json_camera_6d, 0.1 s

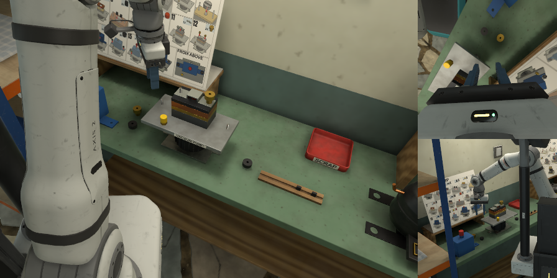R -150 -160 808, -8 68 73, -34 -70 62, 38. Base. Camera 648, 8 -68 -72
{"arm": {"position": [-0.150, -0.160, 0.808], "rotation": [-0.936, 0.203, -0.288, -0.344, -0.703, 0.623], "gripper": 0.038}, "base": [0.000, 0.000, 0.000]}

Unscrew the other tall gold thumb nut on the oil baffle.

{"arm": {"position": [-0.117, -0.163, 0.776], "rotation": [-0.994, -0.112, 0.002, 0.083, -0.722, 0.686], "gripper": 0.038}, "base": [0.000, 0.000, 0.000]}
